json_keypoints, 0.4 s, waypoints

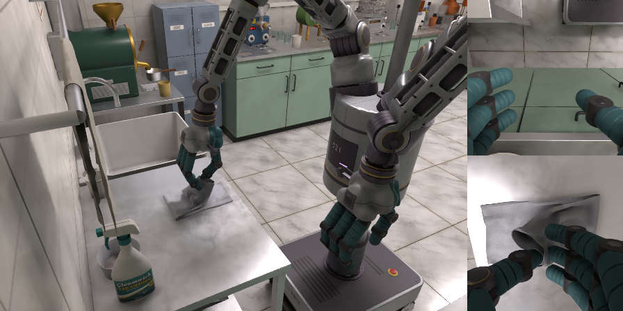R 716 -141 963, 13 0 -99, 99 1 13, 0, tips 0 -15 230, 37 12 233, 0 14 234, -37 13 234. L 447 403 1007, 0 0 -100, -100 0 0, 95, tips 0 63 232, 37 -61 234, 0 -60 235, -37 -60 235. Camera 1034 856 1695, -36 -78 -52, -91 42 0
{"right": {"points": [699.9, -140.6, 1082.4, 705.6, -141.0, 962.1, 725.8, -140.9, 964.8], "thumb": [0.0, -14.9, 230.0], "index": [36.8, 12.0, 233.5], "middle": [0.0, 13.8, 234.2], "ring": [-36.8, 13.2, 233.8]}, "left": {"points": [447.3, 403.3, 1127.1, 389.6, 403.2, 1007.1, 504.9, 403.4, 1007.0], "thumb": [0.0, 63.3, 231.9], "index": [36.8, -60.7, 234.2], "middle": [0.0, -60.3, 234.8], "ring": [-36.8, -60.4, 234.6]}}

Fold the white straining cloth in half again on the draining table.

{"right": {"points": [682.5, -141.9, 1061.1, 681.8, -142.1, 940.7, 701.8, -142.0, 942.2], "thumb": [0.0, -13.5, 229.7], "index": [36.9, 12.7, 233.5], "middle": [0.0, 11.0, 233.3], "ring": [-36.9, 13.6, 233.8]}, "left": {"points": [447.4, 403.2, 1127.1, 389.3, 403.0, 1007.1, 505.3, 403.3, 1007.1], "thumb": [0.0, 63.7, 231.9], "index": [36.9, -61.1, 234.2], "middle": [0.0, -60.7, 234.8], "ring": [-36.9, -60.8, 234.6]}}
